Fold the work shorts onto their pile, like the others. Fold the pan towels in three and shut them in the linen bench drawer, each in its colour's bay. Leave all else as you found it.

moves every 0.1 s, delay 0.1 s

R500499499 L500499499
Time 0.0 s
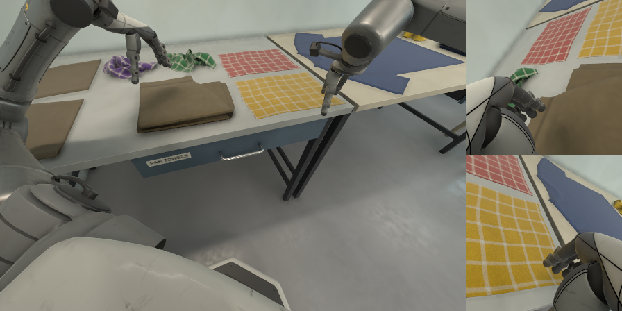C550 R574574372500600500542500591104t509490633i525612635m507613635r489613631e626526287 L445556379500600500458500409104t509510633i525388635m507387635r489387631e376559317 E526550

E510497
E535490
E569481
E597473
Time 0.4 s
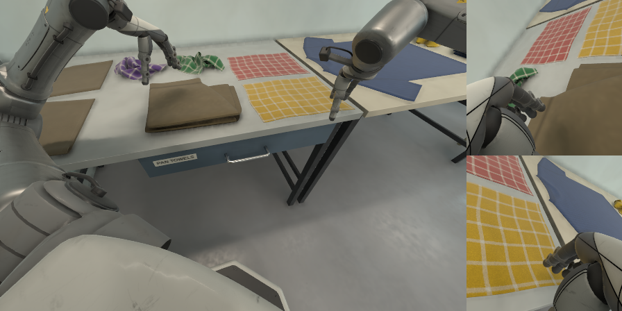C548 R584574366500600500549500587104t509490633i525612635m507613635r489613631e629527277 L456557383500600500451500413104t509510633i525388635m507387635r489387631e383560326 E530548

E609470
E600472
E571480
R500499498
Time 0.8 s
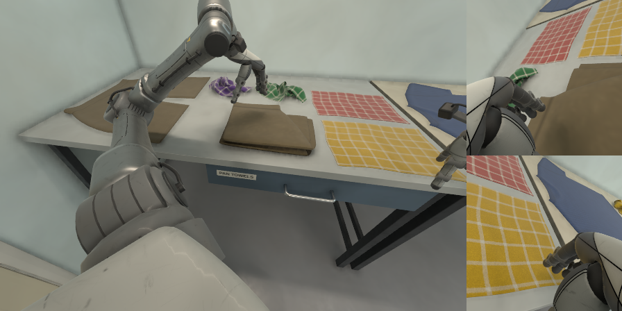C541 R633576319500600500581500559104t509490633i525612635m507613635r489613631e637529220 L524559388500600500419500441104t509510633i525388635m507387635r489387631e434562368 E555542

hold
hold
hold
hold
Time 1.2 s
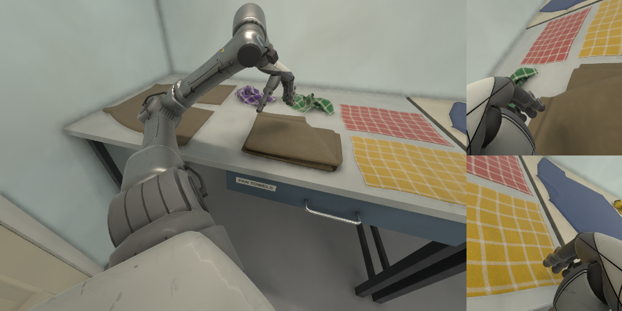C540 R641577306500600500586500551104t509490633i525612635m507613635r489613631e635529207 L538559385500600500414500449104t509510633i525388635m507387635r489387631e446562374 E560540

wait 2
R500498499 L500497498
R500494499e500497502 L500494498e501495500
R499489499e500491501 L499489498e500490500
R499485499e500486501 L499484499e500486500
R499481498e500483501 L499481499e501482500
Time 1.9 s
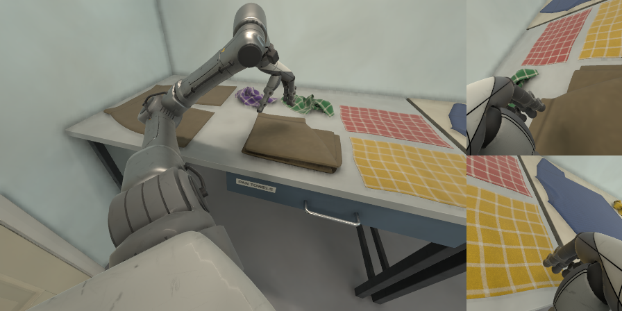C540 R641577306500600500586500551104t509490633i525612635m507613635r489613631e635529207 L538559385500600500414500449104t509510633i525388635m507387635r489387631e446562374 E560540

R500476498e500479501 L500476499e501478500
R500473499e499477501 L499473498e501474501
R500475499e499479502 L499475498e501476501
R499479499e500482502 L499478499e501480501
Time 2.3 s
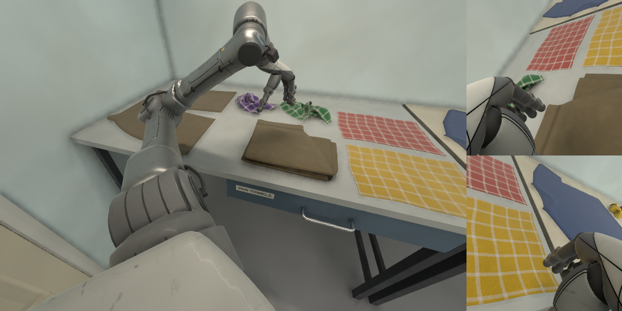C540 R641575306500600500586500551104t509490633i525612635m507613635r489613631e635527207 L538558385500600500414500449104t509510633i525388635m507387635r489387631e447560374 E560540

R500478499e500481502 L500477499e501478500
R500477499e500479501 L500477498e501478500
R499477498e500479501 L500477498e501478500
R499477498e500479501 L499477499e501478500
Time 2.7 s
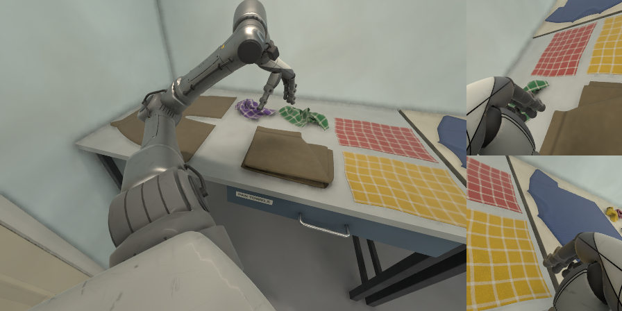C540 R641575306500600500586500551104t509490633i525612635m507613635r489613631e635527207 L538558385500600500414500449104t509510633i525388635m507387635r489387631e447560374 E560540

R500477499e500479502 L499476499e501478500
R500476499e500479502 L499476498e501477500
R499476499e500478502 L500476498e501477500
R499477498e500478502 L500477498e501477500
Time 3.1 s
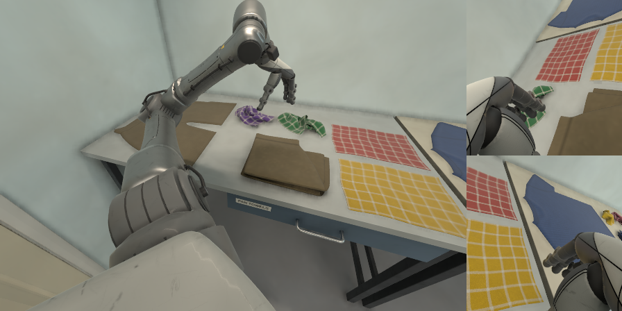C540 R641575306500600500586500551104t509490633i525612635m507613635r489613631e635529207 L538558385500600500414500449104t509510633i525388635m507387635r489387631e447561374 E560540

R499477498e500478501 L499477499e500477500
R500475499e500478502 L499475499e500476500
R500476499e500478502 L499475498e501476501
R499476499e500478502 L500476498e501477501
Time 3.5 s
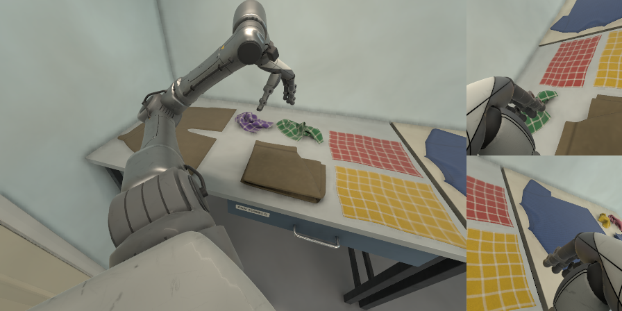C540 R641575306500600500586500551104t509490633i525612635m507613635r489613631e635529207 L538558385500600500414500449104t509510633i525388635m507387635r489387631e447561374 E560540

R499477498e500479501 L500476498e501477500
R500477498e500479502 L499477499e501477500
R500476498e500478502 L499476499e501477500
R499476499e500478502 L499476498e501477500
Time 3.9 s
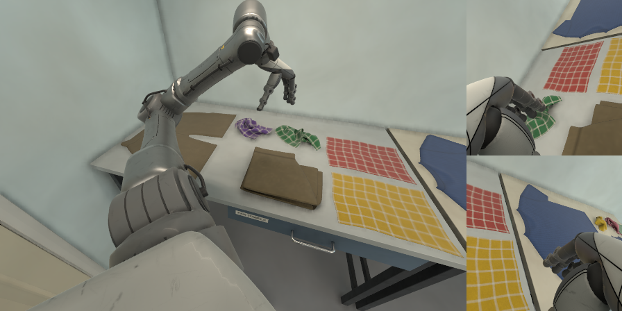C540 R641575306500600500586500551104t509490633i525612635m507613635r489613631e635529207 L538558385500600500414500449104t509510633i525388635m507387635r489387631e447561374 E560540

R499477499e500479502 L499477498e501477500
R499480499e500481502 L500480498e500480500
R500485498e500484501 L500484498e501484500
R500490498e500490501 L499489498e501490500
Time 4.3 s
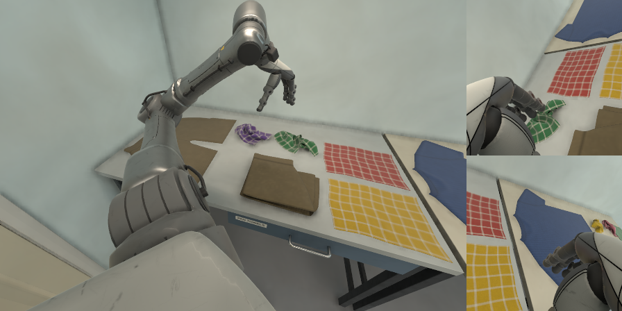C540 R641576306500600500586500551104t509490633i525612635m507613635r489613631e635529207 L538558385500600500414500449104t509510633i525388635m507387635r489387631e446562373 E560540

R500494498 L499494499e500495500
hold
hold
hold
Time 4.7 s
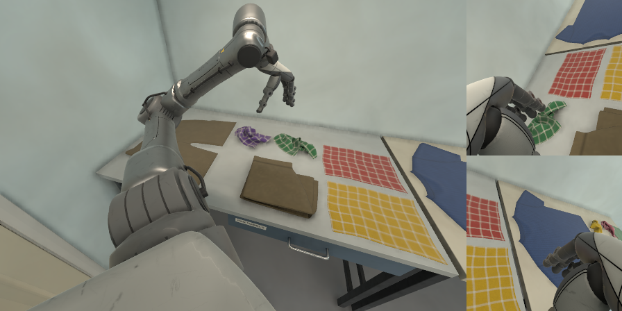C540 R641577306500600500586500551104t509490633i525612635m507613635r489613631e635529207 L538559385500600500414500449104t509510633i525388635m507387635r489387631e446563373 E560540

hold
E505501
E524506
E552513
E576519
E583521
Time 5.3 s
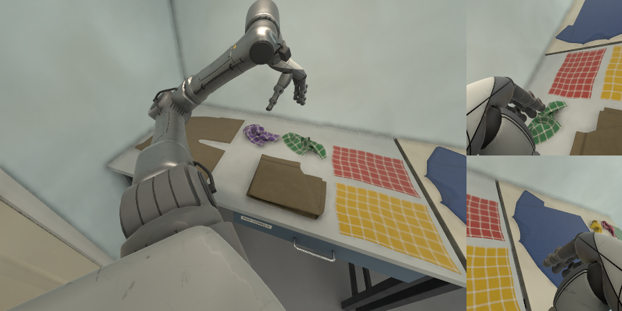C542 R649576289500600500592500540104t509490633i525612635m507613635r489613631e631529191 L557559380500600500408500460104t509510633i525388635m507387635r489387631e464562380 E567542

E566517
hold
R499499499
hold
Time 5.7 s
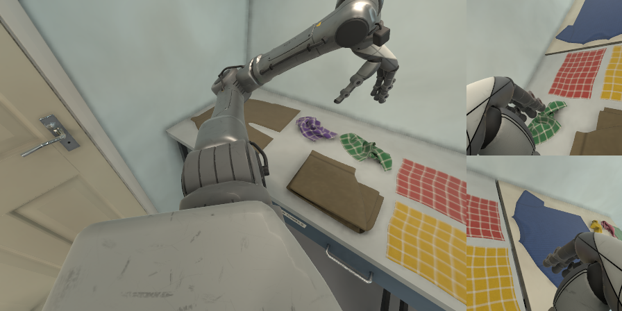C545 R659575252500600500599500516104t509490633i525612635m507613635r489613631e617527162 L593557363500600500401500484104t509510633i525388635m507387635r489387631e503561386 E582546

hold
hold
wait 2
E492504
E468518
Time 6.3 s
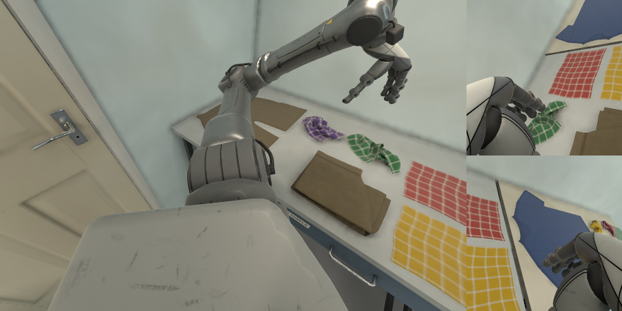C546 R660575249500600500599500514104t509490633i525612635m507613635r489613631e616527160 L596557362500600500401500486104t509510633i525388635m507387635r489387631e506560386 E583546

E435537
E403555
E384565
E382566
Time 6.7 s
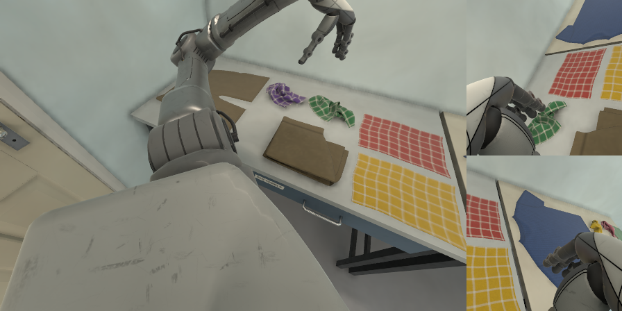C555 R649572294500600500591500541104t509490633i525612635m507613635r489613631e631525196 L556555384500600500409500459104t509510633i525388635m507387635r489387631e463558383 E567555

E400556
E434537
hold
hold
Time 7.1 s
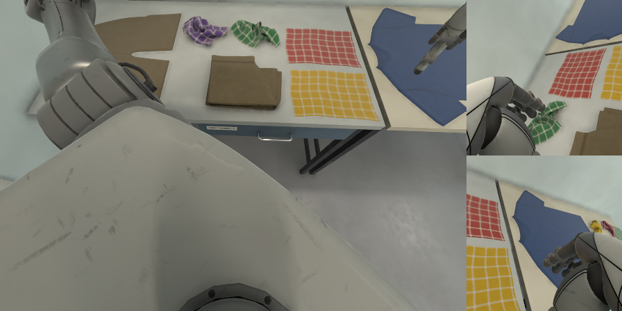C568 R614569349500600500568500573104t509490633i525612635m507613635r489613631e636521252 L493551395500600500432500427104t509510633i525388635m507387635r489387631e408554358 E544568

hold
hold
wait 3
L501501500
L505507504499500499500e507508504
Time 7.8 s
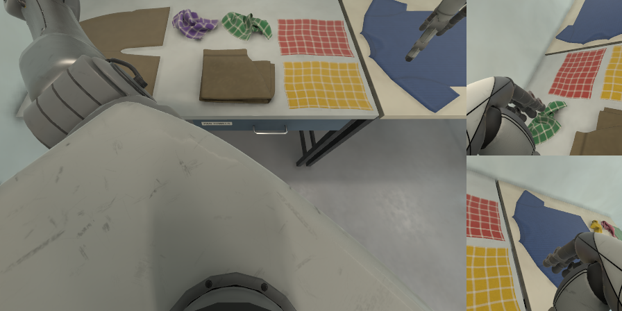C568 R611569352500600500566500575104t509490633i525612635m507613635r489613631e636521256 L489551395500600500434500425104t509510633i525388635m507387635r489387631e405554356 E542569

L512516510498500497500e514520507
L520528516497500496500e521532509
L531538518497501496500e529539511
L544547517496503497500e541545513
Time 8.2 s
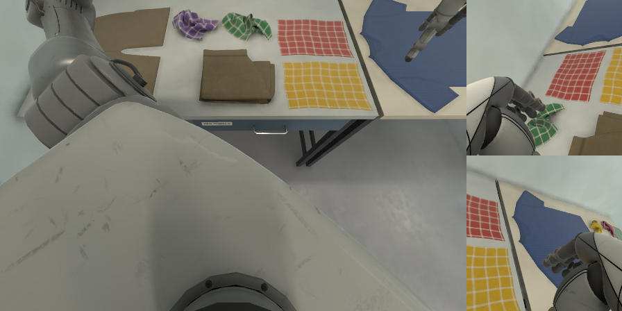C568 R611569352500600500566500575104t509490633i525612635m507613635r489613631e636521256 L494559400503600497434500425104t509510633i525388635m507387635r489387631e410562358 E542569

L558553512497504497500e554548513
L571555504498506498500e562549510
L582554493500509500500e569545507
L589549482502511501500e574538503
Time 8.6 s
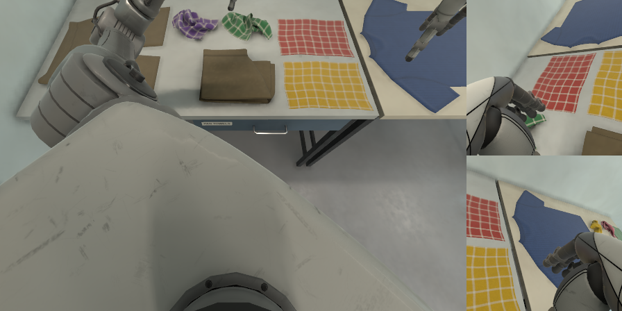C569 R611569352500600500566500575104t509490633i525612635m507613635r489613631e636521255 L517580406507599490430498429104t509510633i525388635m506387635r489387631e431581363 E542569

L591542472504512501500e574532498
L586533464505512501500e570524494
L575524461506512501500e562517492
L560516464507510501500e550511491
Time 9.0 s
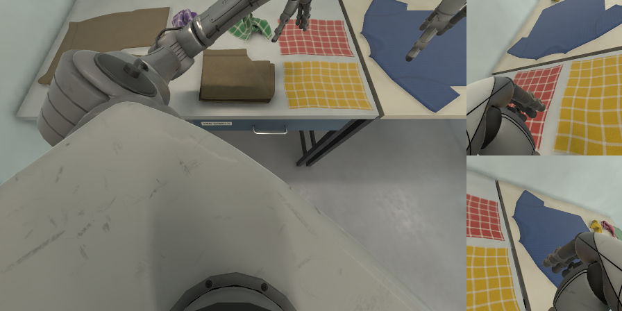C569 R610569352500600500566500575104t509490633i525612635m507613635r489613631e635521255 L554599397502600493419497442104t509510633i525388635m506387635r489387631e461594364 E542569

L543510472506508501500e537507492
L525504482504505500500
L509500492
hold
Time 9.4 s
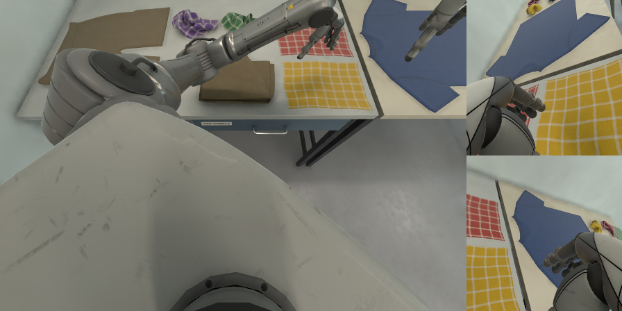C568 R610569352500600500566500575104t509490633i525612635m507613635r489613631e635521256 L574605386499600500412499452104t509510633i525388635m506387635r489387631e477597362 E542569

L499499499
hold
hold
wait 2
L499498498
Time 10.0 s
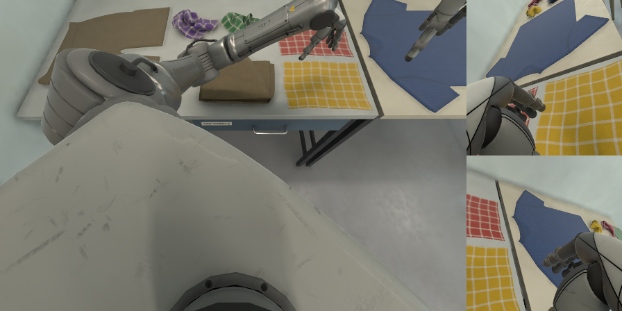C568 R610569352500600500566500575104t509490633i525612635m507613635r489613631e635521256 L574605386500600500412500452104t509510633i525388635m506387635r489387631e477598361 E542569

hold
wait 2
R498499499
R493501501501500499500
R482504503503499499500e493494509
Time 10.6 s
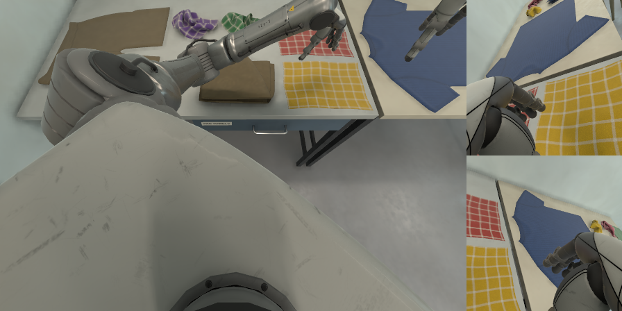C568 R610569352500600500566500575104t509490633i525612635m507613635r489613631e635521256 L574604386500600500412500452104t509510633i525388635m506387635r489387631e477598361 E542569

R470509505504498498500e489487512
R459513505505497498500e484481516
R451520502506496498500e479476519
R449527496506496499500e474471520
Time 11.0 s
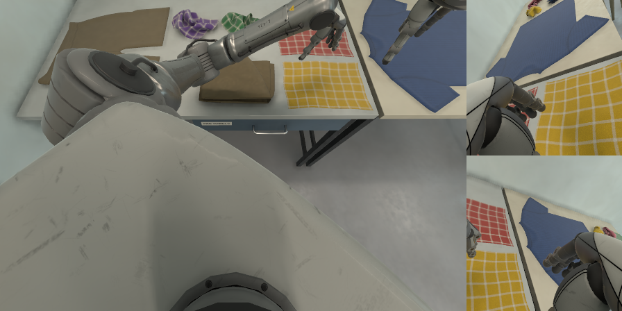C568 R598573354502600505564494577104t509490633i525612635m507613635r489613631e631515260 L574604386500600500412500452104t509510633i525388635m506387635r489387631e477598362 E542569

R451534487504496500500e469467520
R457539475502497502500e464464519
R469542464500499503500e461462517
R485542454498502503500e458462514
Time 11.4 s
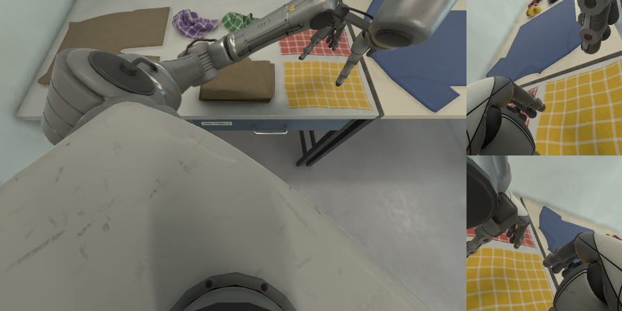C569 R578587349502599512559489580104t509490633i525612635m507613635r489613631e617501268 L574604386500600500412500452104t509510633i525388635m506387635r489387631e477597361 E542569

R501538445495505503500e455464511
R516530440494509503500e455465507
R527520438493513502500e455467504
R534510439494516500500e456471501
